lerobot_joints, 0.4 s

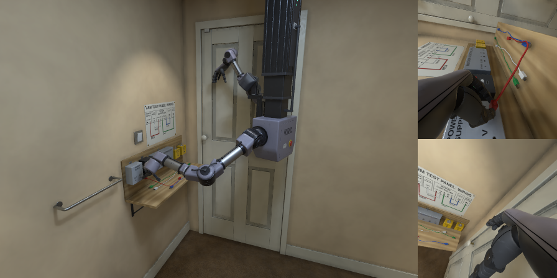R joints 139 -17 14 4 -115 19, 514 -74 1561, 0 0 -100, 100 0 0, 96, tips 15 -12 123, 26 105 124, 5 106 125, -16 106 122, -40 102 103. L joints 21 58 76 96 -52 -98, 602 593 957, 70 21 -68, -44 88 -18, 4, tips 15 -32 124, 21 -57 125, 5 -45 63, -12 -43 56, -28 -41 51. Torso joints 565. Base. Camera -590 1329 1532, 64 -73 -24, -76 -65 0
{"right_j1.pos": 138.6, "right_j2.pos": -17.3, "right_j3.pos": 14.0, "right_j4.pos": 3.8, "right_j5.pos": -115.1, "right_j6.pos": 18.5, "right_grip.pos": 100, "right_thumb_x.pos": 15.0, "right_thumb_y.pos": -12.0, "right_thumb_z.pos": 123.1, "right_index_x.pos": 25.9, "right_index_y.pos": 105.4, "right_index_z.pos": 124.4, "right_middle_x.pos": 5.0, "right_middle_y.pos": 106.3, "right_middle_z.pos": 125.3, "right_ring_x.pos": -16.1, "right_ring_y.pos": 106.2, "right_ring_z.pos": 121.7, "right_little_x.pos": -39.7, "right_little_y.pos": 102.0, "right_little_z.pos": 103.2, "left_j1.pos": 21.1, "left_j2.pos": 57.8, "left_j3.pos": 76.2, "left_j4.pos": 95.5, "left_j5.pos": -52.1, "left_j6.pos": -97.6, "left_grip.pos": 4, "left_thumb_x.pos": 15.2, "left_thumb_y.pos": -32.5, "left_thumb_z.pos": 123.7, "left_index_x.pos": 21.3, "left_index_y.pos": -57.3, "left_index_z.pos": 125.0, "left_middle_x.pos": 5.0, "left_middle_y.pos": -44.8, "left_middle_z.pos": 62.7, "left_ring_x.pos": -11.8, "left_ring_y.pos": -43.3, "left_ring_z.pos": 55.6, "left_little_x.pos": -27.8, "left_little_y.pos": -40.6, "left_little_z.pos": 51.1, "t1.pos": 565.2, "forward.pos": 0.0, "left.pos": 0.0, "turn_left.pos": 0.0}

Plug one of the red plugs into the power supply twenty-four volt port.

{"right_j1.pos": 138.7, "right_j2.pos": -17.3, "right_j3.pos": 14.0, "right_j4.pos": 3.8, "right_j5.pos": -115.1, "right_j6.pos": 18.5, "right_grip.pos": 100, "right_thumb_x.pos": 15.0, "right_thumb_y.pos": -12.0, "right_thumb_z.pos": 123.1, "right_index_x.pos": 25.9, "right_index_y.pos": 105.4, "right_index_z.pos": 124.4, "right_middle_x.pos": 5.0, "right_middle_y.pos": 106.3, "right_middle_z.pos": 125.3, "right_ring_x.pos": -16.1, "right_ring_y.pos": 106.2, "right_ring_z.pos": 121.8, "right_little_x.pos": -39.7, "right_little_y.pos": 102.0, "right_little_z.pos": 103.2, "left_j1.pos": 21.5, "left_j2.pos": 57.4, "left_j3.pos": 76.0, "left_j4.pos": 95.2, "left_j5.pos": -51.8, "left_j6.pos": -96.9, "left_grip.pos": 0, "left_thumb_x.pos": 18.1, "left_thumb_y.pos": -46.4, "left_thumb_z.pos": 119.2, "left_index_x.pos": 20.4, "left_index_y.pos": -43.6, "left_index_z.pos": 119.3, "left_middle_x.pos": 5.0, "left_middle_y.pos": -44.0, "left_middle_z.pos": 63.2, "left_ring_x.pos": -11.6, "left_ring_y.pos": -42.7, "left_ring_z.pos": 55.9, "left_little_x.pos": -27.7, "left_little_y.pos": -40.7, "left_little_z.pos": 51.1, "t1.pos": 565.2, "forward.pos": 0.1, "left.pos": 0.0, "turn_left.pos": 0.0}
